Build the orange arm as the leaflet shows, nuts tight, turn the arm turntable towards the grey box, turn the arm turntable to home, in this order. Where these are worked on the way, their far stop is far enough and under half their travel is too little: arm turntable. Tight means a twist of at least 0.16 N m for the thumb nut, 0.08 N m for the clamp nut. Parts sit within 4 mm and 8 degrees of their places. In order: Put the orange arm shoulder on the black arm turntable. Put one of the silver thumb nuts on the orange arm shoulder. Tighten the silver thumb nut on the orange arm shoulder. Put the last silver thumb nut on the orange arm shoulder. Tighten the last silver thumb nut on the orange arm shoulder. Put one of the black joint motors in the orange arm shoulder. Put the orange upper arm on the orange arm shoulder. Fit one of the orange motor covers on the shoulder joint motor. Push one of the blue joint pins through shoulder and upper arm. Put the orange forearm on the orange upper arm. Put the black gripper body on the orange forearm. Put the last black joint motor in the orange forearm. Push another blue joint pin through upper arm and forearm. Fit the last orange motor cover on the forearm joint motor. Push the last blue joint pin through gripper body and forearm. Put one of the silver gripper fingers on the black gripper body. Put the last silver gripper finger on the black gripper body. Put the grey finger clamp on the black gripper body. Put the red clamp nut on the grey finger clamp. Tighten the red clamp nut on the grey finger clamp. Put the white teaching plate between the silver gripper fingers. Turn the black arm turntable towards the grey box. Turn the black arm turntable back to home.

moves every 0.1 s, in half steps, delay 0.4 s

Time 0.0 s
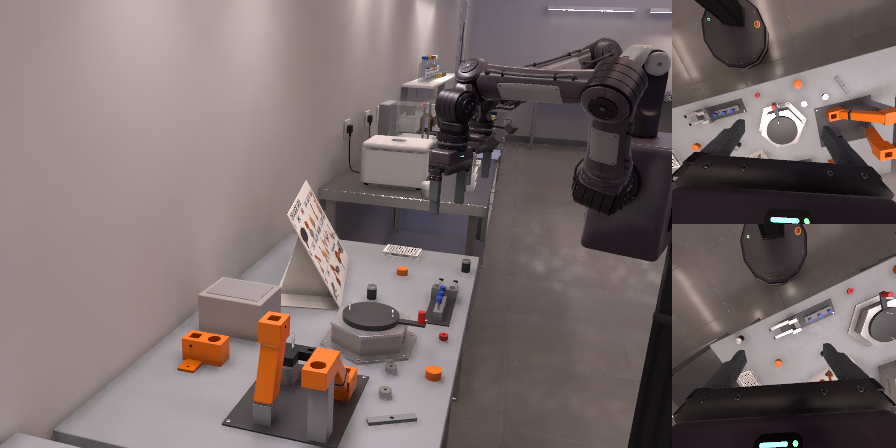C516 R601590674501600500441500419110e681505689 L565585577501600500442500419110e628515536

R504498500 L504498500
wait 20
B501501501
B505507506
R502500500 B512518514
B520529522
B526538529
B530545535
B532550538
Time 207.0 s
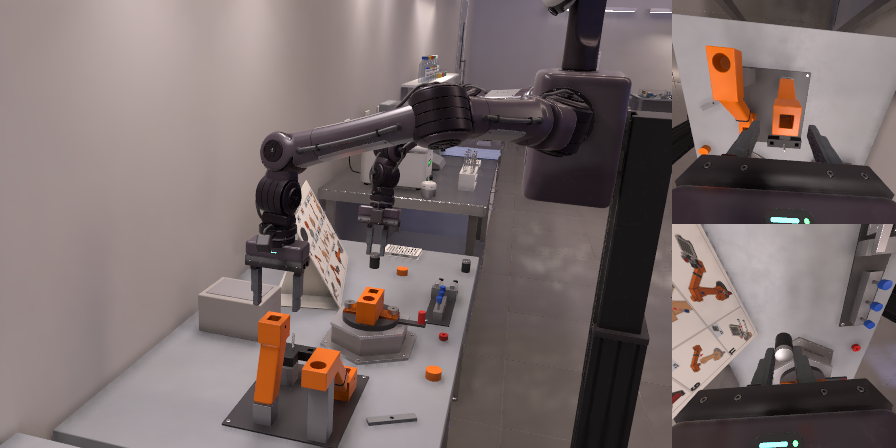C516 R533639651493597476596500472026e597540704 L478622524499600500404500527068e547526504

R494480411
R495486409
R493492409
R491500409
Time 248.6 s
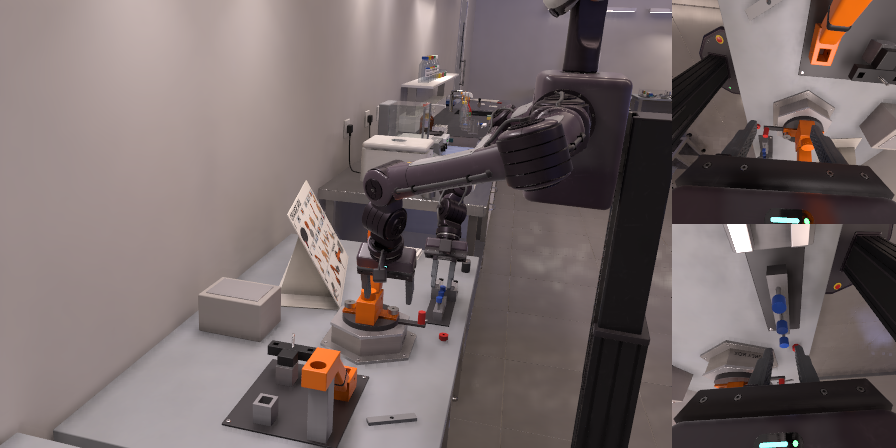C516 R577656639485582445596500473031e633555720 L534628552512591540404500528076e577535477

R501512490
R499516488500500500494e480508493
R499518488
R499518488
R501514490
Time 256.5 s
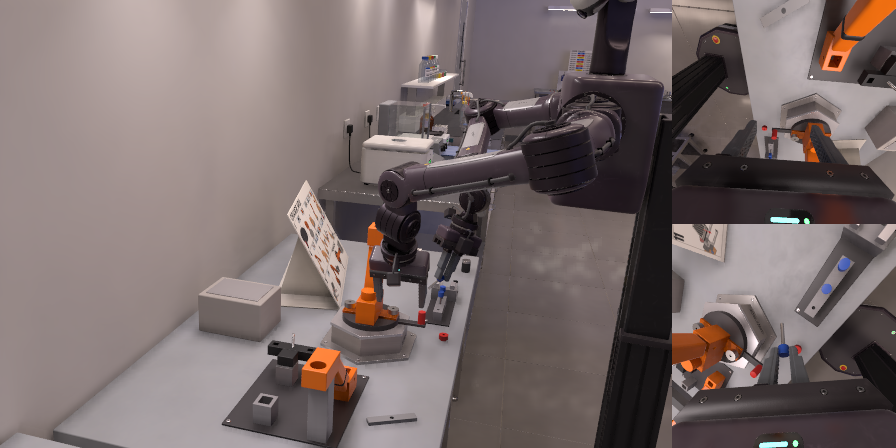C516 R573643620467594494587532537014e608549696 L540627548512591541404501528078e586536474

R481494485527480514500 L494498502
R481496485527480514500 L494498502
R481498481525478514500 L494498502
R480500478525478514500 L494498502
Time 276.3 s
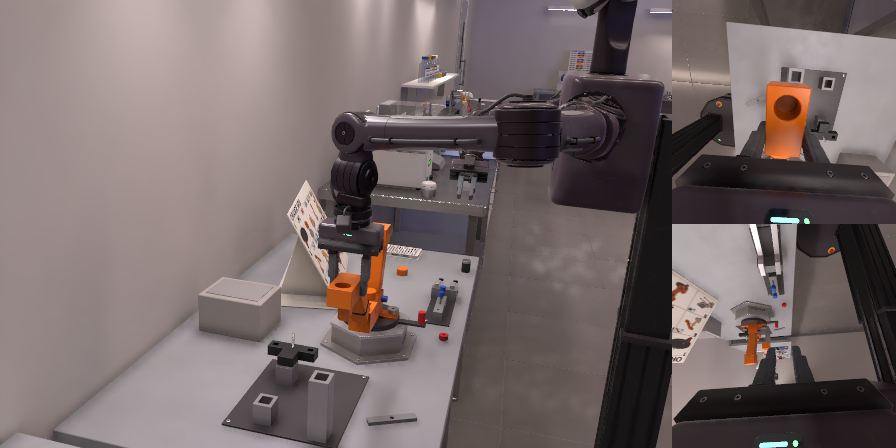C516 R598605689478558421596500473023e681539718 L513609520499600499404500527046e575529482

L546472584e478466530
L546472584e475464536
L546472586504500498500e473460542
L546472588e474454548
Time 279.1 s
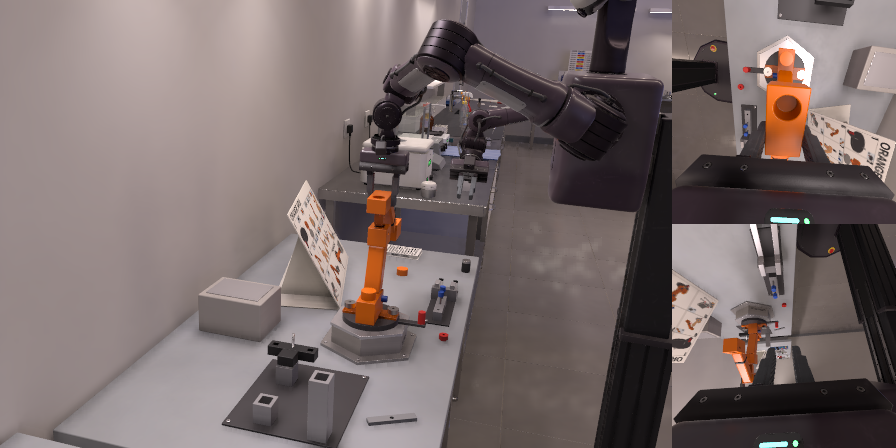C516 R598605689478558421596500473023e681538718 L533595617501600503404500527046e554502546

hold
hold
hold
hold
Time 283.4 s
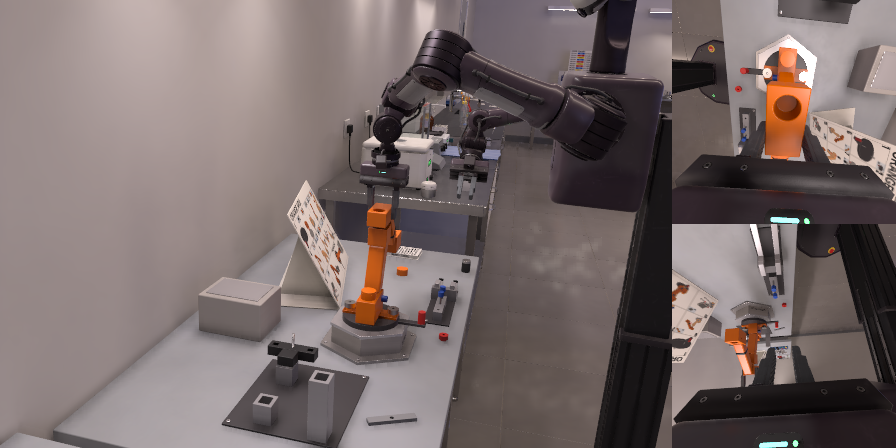C516 R598605689478558421596500473023e681538718 L533603617500600502404500527046e552506547

L502498496502500500500
hold
hold
L502498498
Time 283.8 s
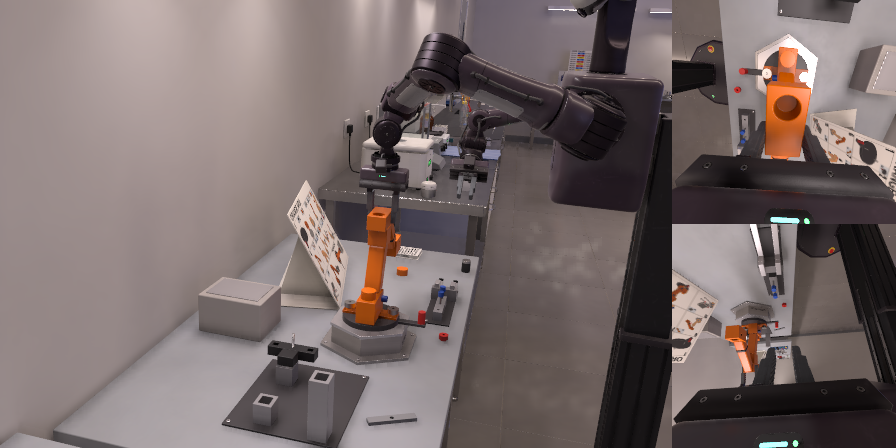C516 R598605689478558421596500473023e681538718 L533605617500600502404500527046e552507547

hold
hold
L502498498504500498500
L502502498
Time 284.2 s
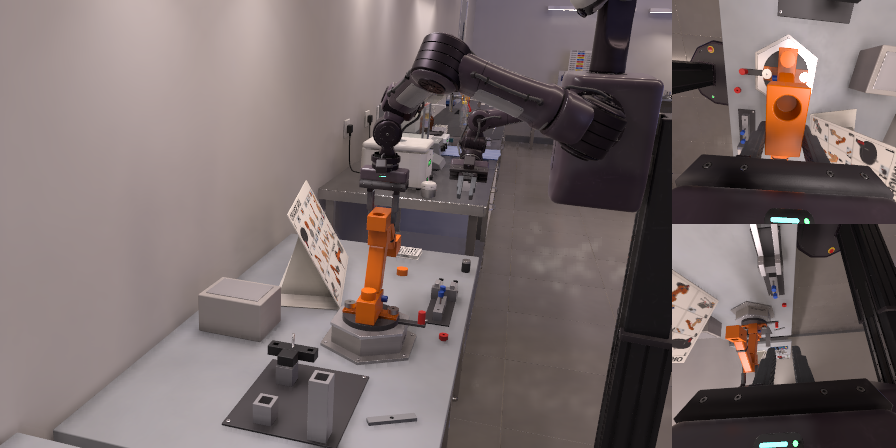C516 R598605689478558421596500473023e681539718 L533605616500600502404500527046e552507547

L502504498
L502506500
L502508498
L502508498
hold
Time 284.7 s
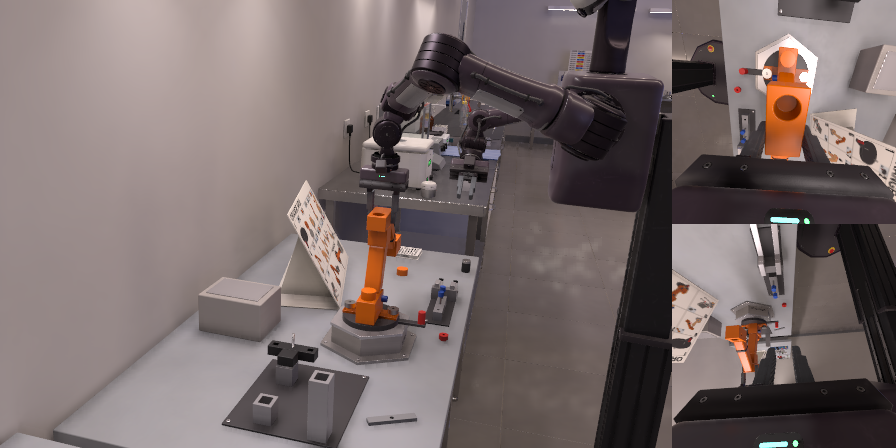C516 R598605689478558421596500473023e681538718 L533605616500600502404500527046e552507547

hold
hold
hold
hold
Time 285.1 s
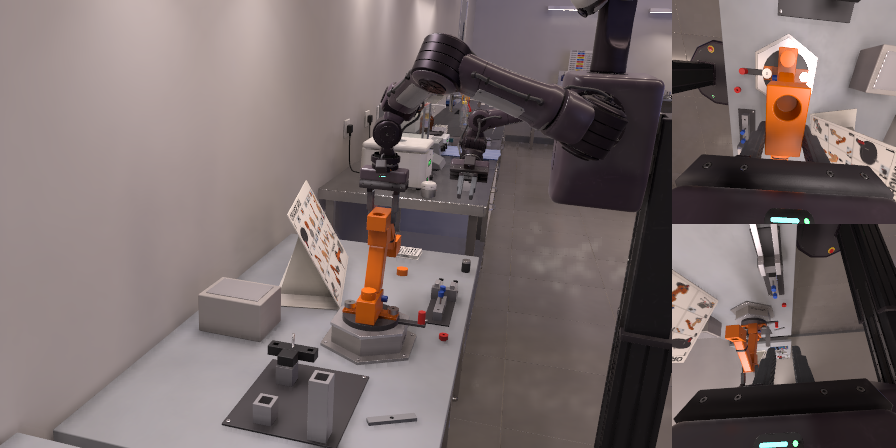C516 R598605689478558421596500473023e681539718 L533605617500600502404500527046e552508547

hold
L502498496502500500500
L502500496502500500520
hold
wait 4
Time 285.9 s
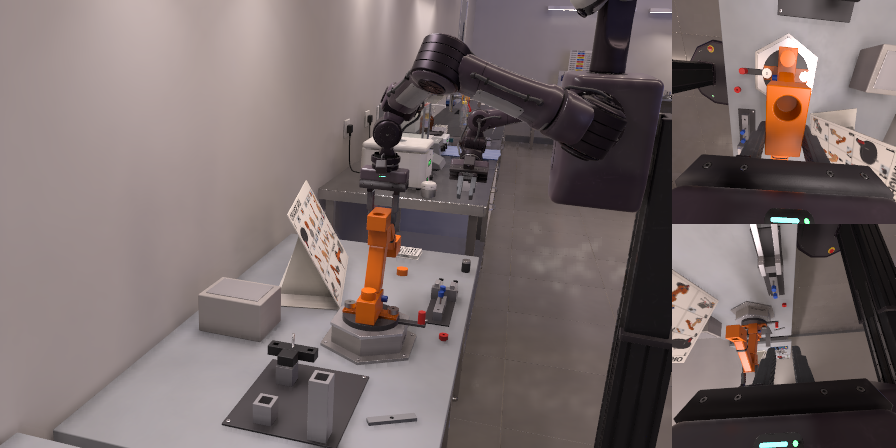C516 R598605689478558421596500473023e681539718 L533605617500600502404500527046e552508547

hold
hold
R504506502504500498500 L502482498
R507514511508500499503 L500464496
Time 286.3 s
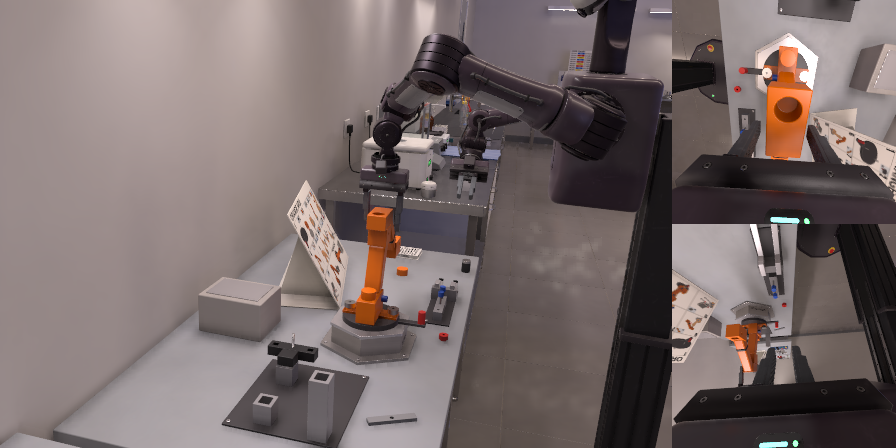C516 R598605689478558421596500473023e681538718 L533605617500600503404500527066e552508547

R511522519512500497500 L493448485
R514530525514500495505 L486442473500500498503
R516536529516500495500 L465458451
R518540533520500495508 L447484430502500500497e503492458
R517542535521500493500 L440498421e501498454
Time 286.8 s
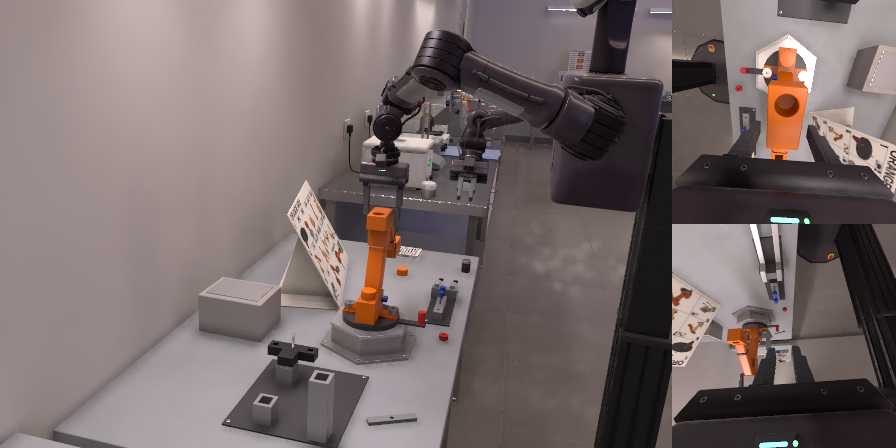C516 R599607692478561424596500473023e681539718 L533600616500600503404500527066e552506546

R515542537521500493503 L440502419502500500492e501504462
R515540537520500495500 L442512422e500510466
R519540538520500495500 L443520424500500498500e498514472
R519542540521502493500 L445530426e495518480
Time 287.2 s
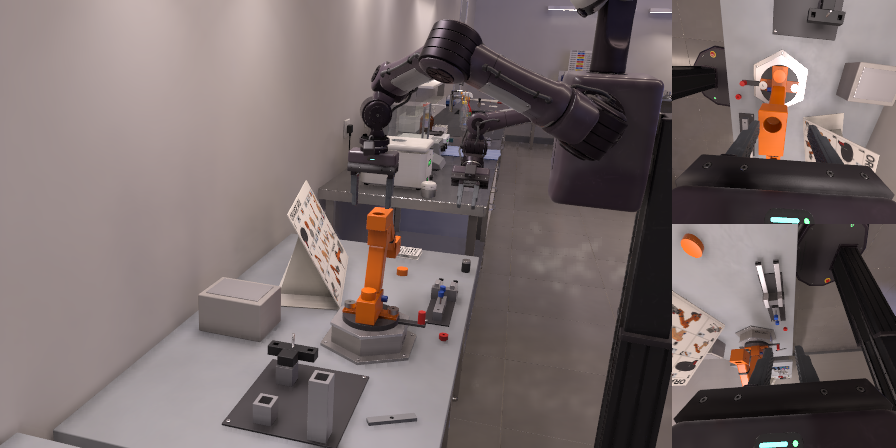C516 R602616699481571433596500473031e680540718 L524593605501600504404500527069e554502537

R517542537521500493505 L447542428e491530481
R517540537521500493500 L449552432e485548483
R517538537523500494503 L452560438500498502497e485552487
R517540535520500495500 L458566443e486554493
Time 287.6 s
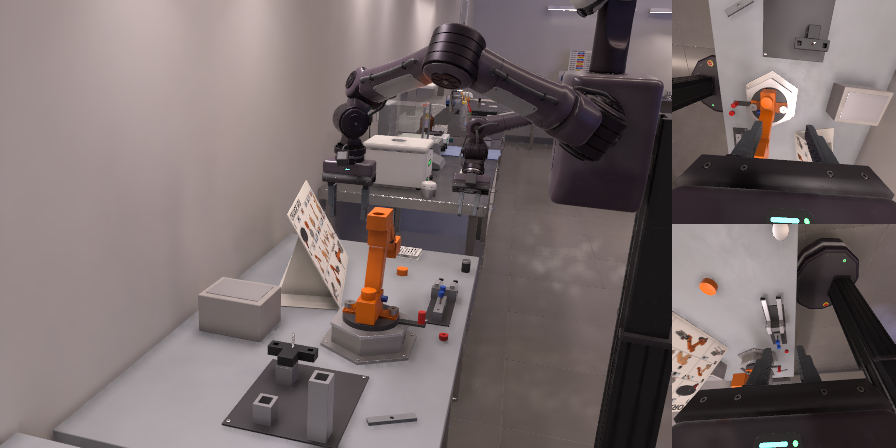C516 R605626709484581444596500473034e680541718 L511597588502600505404501527061e554504528

R517540535520500495503 L462568445500500500506e488556499
R517540535521500493500 L462570447e488558503
R514542531520500495500 L462570449e487558509
R512546525518500495500 L462572447500500502500e489554515
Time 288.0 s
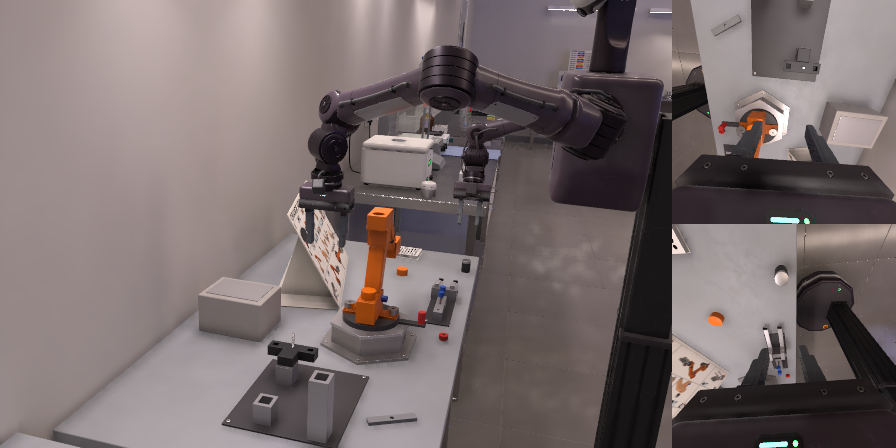C516 R609636718488590458596500473042e679542718 L499609574502600504404501526061e552512523

R511548519512502497500 L464574449e492560523
R507550515506502498500 L469578456e494566532
R505550510504500500504 L479582462e495564538
R504548504 L486582475
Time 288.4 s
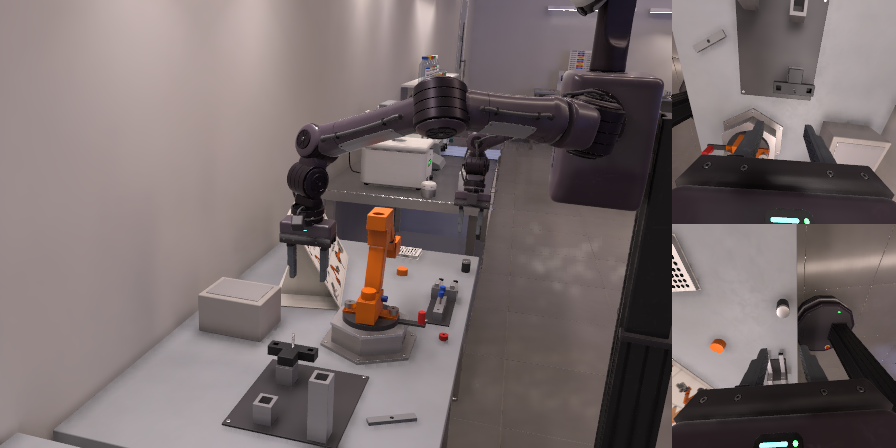C516 R612646725492596472596500473045e678544718 L490625562502600505404501527057e549525523

R504546498500500500500 L493576483
R502534498 L499558490
R502522496500500500497 L503540492
R502510496 L504520494
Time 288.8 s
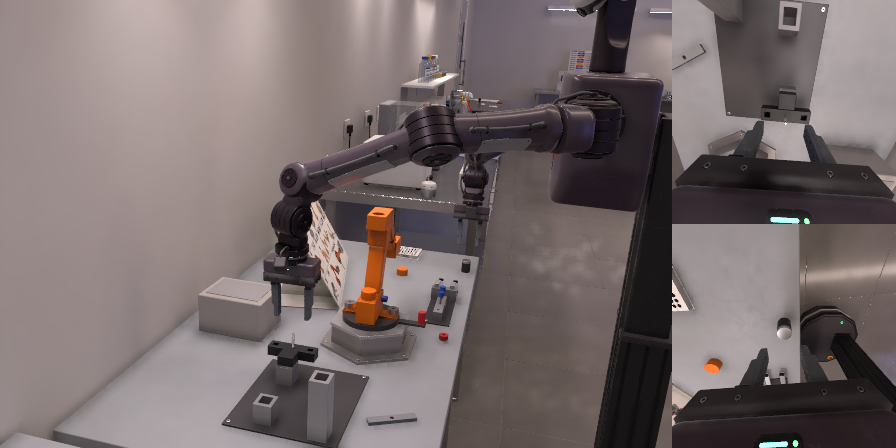C516 R613657729493597476596500472045e675549718 L484644553502600504404501527057e548538528

hold
hold
hold
L502498498
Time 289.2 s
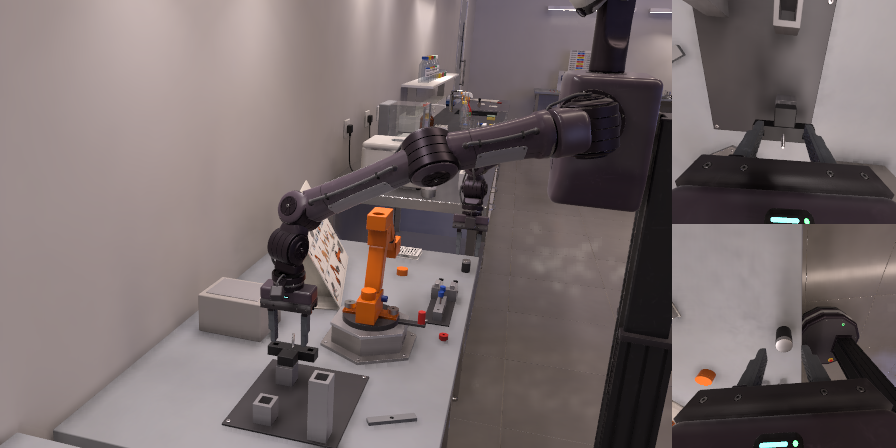C516 R613665729493597475596500473049e672554717 L483656551502600504404501527057e549549535

hold
R500498498
hold
hold
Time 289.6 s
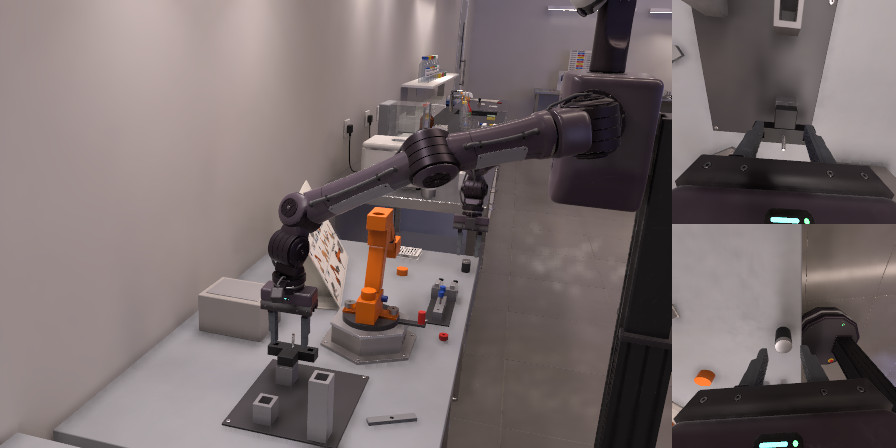C516 R613665729493597476596500472046e672554717 L483656551502600504404501527057e549549535

hold
hold
R498496496 L506498496
hold
R500498496
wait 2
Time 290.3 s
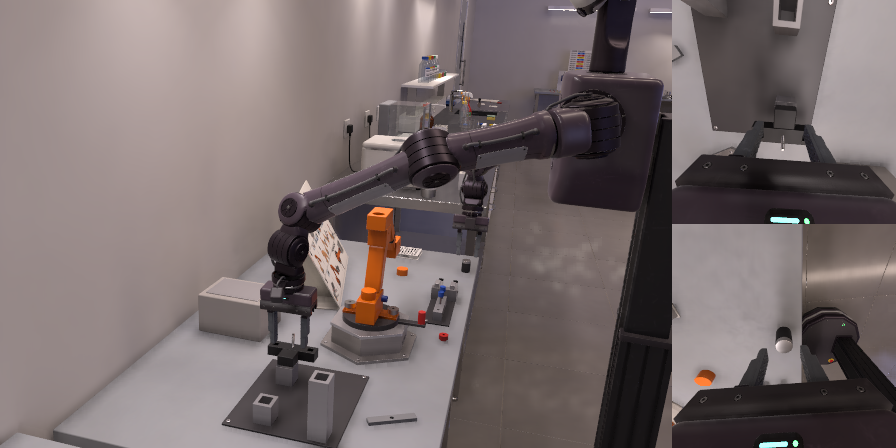C516 R613665729493597476596500472046e672554717 L483656551502600504404501527057e549549535

L504498498500500500503
R502500498 L504504498
R502504498 L504508496
R504504496500500500503 L504510496502500500497
R504504496 L502510496
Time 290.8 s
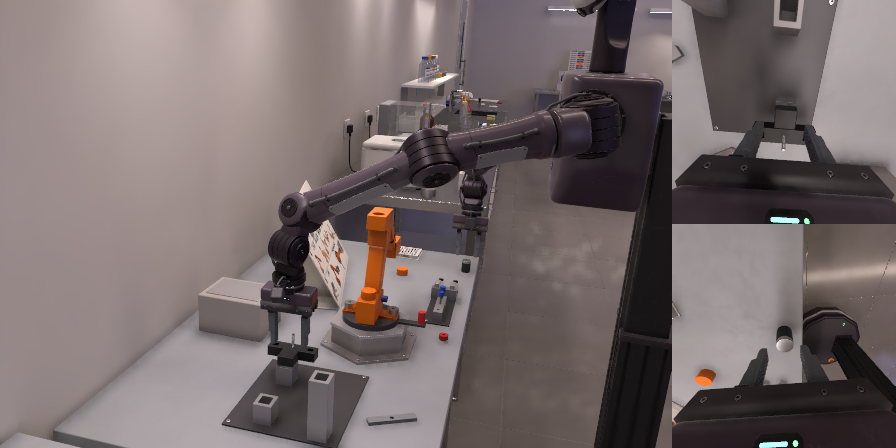C516 R613665729493597476596500472046e672554717 L483656551502600504404501527057e549549535

R502504498 L504510496
R502504498 L504508496
R502504498502500500492 L504510498500500502496
R504504498 L504510498
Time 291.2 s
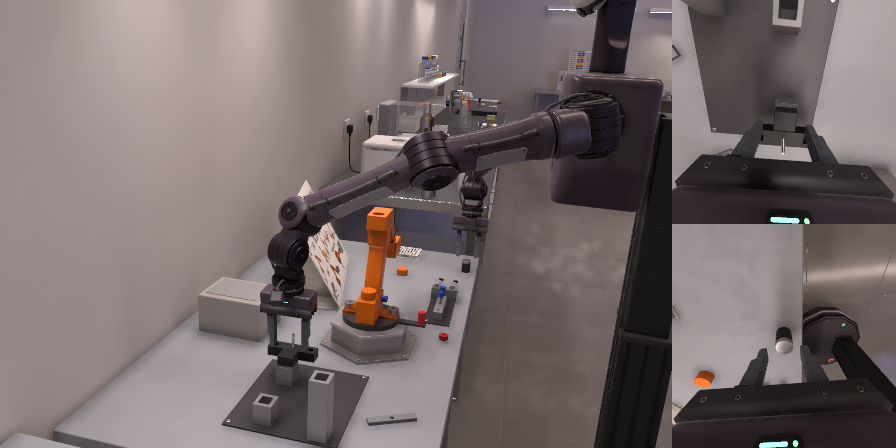C516 R613666729493597476596500472046e672555717 L483658551502600505404500527060e549551536

R502504498 L504510496500500500500
R502504498 L504508496
R502504498 L504508496
R502504498 L504508496
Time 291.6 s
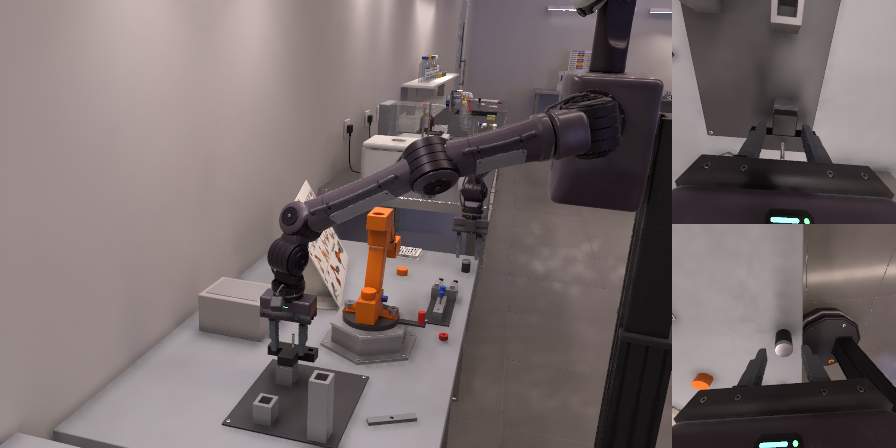C516 R613667729493597476596500473049e671556716 L483661551501600505404500527050e550553538

R502504498 L506508498500500500503
R502504498 L506508498
hold
R500498498500500500503 L506500496500500500497
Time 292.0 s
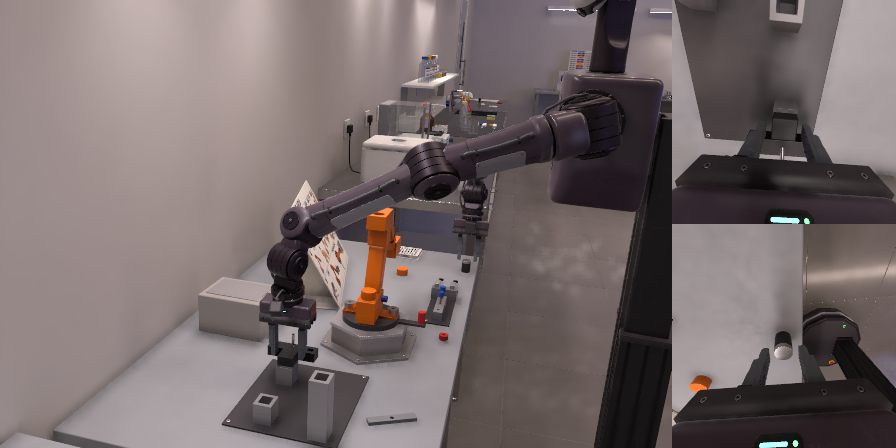C516 R613668729493597476596500472040e671556716 L482663551502600505404500527050e551556541

hold
hold
R502498496
R502498496500500500503 L506496498500500502505
